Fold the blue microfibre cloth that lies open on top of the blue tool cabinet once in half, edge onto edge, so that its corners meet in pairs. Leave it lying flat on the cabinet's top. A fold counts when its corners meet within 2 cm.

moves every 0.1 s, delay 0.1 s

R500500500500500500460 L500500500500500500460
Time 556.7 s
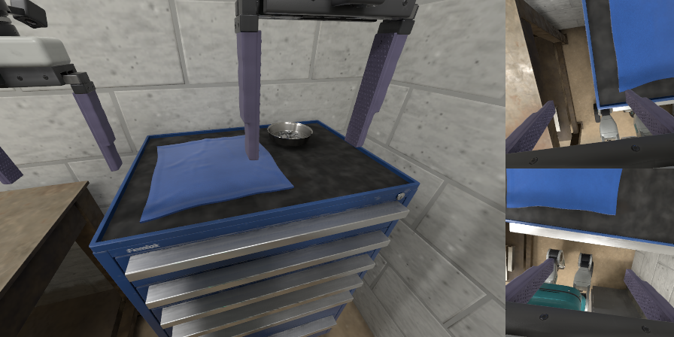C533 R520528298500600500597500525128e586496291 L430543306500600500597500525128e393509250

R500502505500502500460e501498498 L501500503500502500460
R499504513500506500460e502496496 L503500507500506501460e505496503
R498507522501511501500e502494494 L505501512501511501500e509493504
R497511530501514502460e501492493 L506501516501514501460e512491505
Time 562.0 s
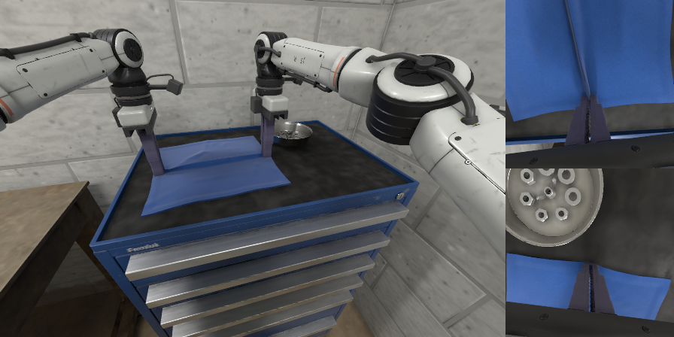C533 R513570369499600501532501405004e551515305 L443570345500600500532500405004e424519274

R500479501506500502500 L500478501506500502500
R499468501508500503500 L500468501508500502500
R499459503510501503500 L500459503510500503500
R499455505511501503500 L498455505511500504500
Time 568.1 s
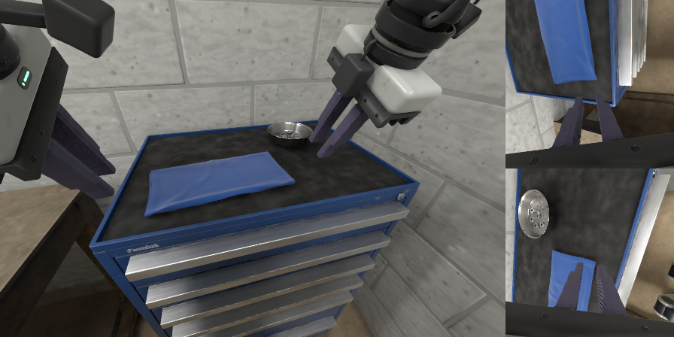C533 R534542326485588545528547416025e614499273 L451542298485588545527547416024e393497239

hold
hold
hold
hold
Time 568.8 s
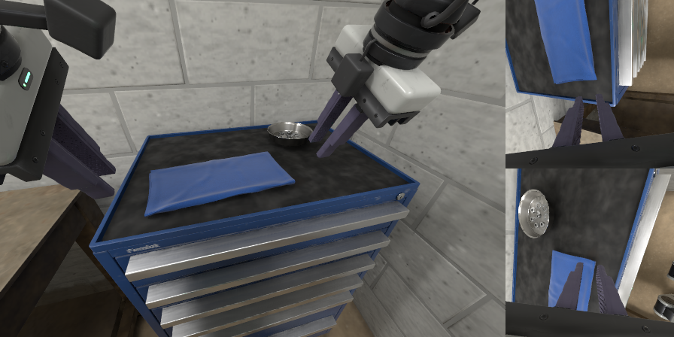C533 R534542326485588545528547416025e614499273 L451542298485588545527547416024e393497239

done
